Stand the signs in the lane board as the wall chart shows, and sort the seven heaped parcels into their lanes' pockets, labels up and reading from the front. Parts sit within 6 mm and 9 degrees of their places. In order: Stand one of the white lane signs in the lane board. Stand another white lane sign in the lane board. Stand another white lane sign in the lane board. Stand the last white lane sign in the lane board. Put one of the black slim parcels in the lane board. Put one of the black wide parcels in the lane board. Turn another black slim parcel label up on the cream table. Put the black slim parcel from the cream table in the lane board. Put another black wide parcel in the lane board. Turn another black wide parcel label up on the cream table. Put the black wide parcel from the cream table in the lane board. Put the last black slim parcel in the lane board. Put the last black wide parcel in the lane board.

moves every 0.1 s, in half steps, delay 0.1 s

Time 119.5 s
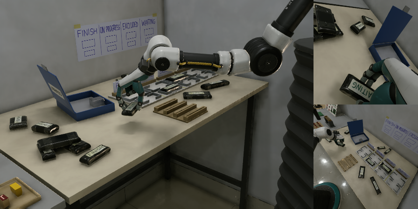C522 R481596499500600500404500527032t514522624i524569625m506569625r490543556l478542551e584554485

R540496527500464500500
R542496527500462500500
R541496525498464501500t502521495
R539496526498464501500
R539496526500464500500
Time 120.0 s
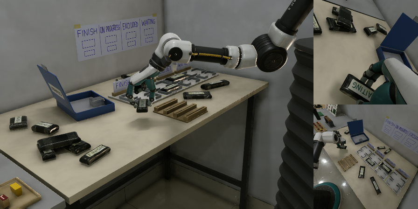C522 R490597506500600500400500497032t514522624i524569625m506569625r490543556l478542551e593554500

R539496526500462500500
R539494526500462500500
R539496526498462501500
R540496527499464498500
R540498527499464498500
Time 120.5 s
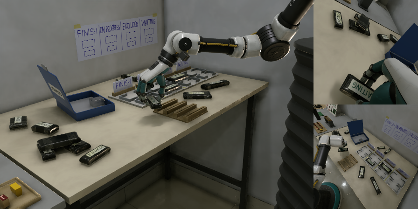C522 R499596512500600500406500467032t514522624i524569625m506569625r490543556l478542551e601548516

R539496526500464500500
R539498526498462501500
R537496526500462500500
R538496528499464498500t503522495
R540496527499464498500
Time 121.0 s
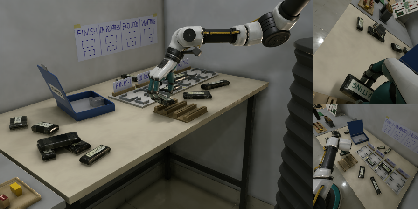C522 R508597519500600500420500440032t514522624i524569625m506569625r490543556l478542551e605539529

R540496527500464500500
R539496526500462500500
R539496526500462500500
R539496526500464500500
R540496527500464500500
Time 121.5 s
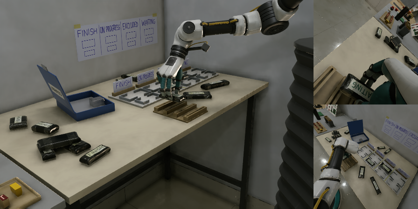C522 R517596526500600500442500419032t515522624i524569625m506569625r490543556l478542551e606531537

R540498527499464498500
R540498527499462498500
R539496524499462498500
R539496526500462500500
R539496526500464500500
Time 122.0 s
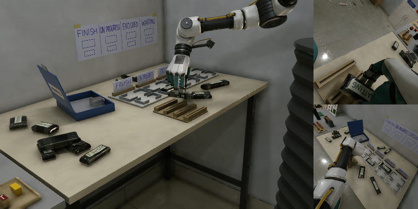C522 R527597532500600500469500405032t515522624i524569625m506569625r490543556l478542551e606526540

R539498526500464500500
R539496526500464500500
R540496527500462500500
R540496527499462498500
R539498526501464497500
